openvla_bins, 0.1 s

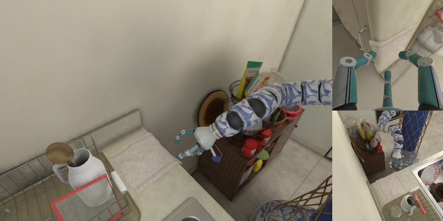R 63 162 745, -75 53 40, -66 -55 -51, 59, tips 0 -38 147, 32 19 147, -32 19 147. Camera 1573, -4 -77 -64

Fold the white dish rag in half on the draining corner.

128 128 129 128 128 128 107 128 128 128 128 128 128 128 128 128
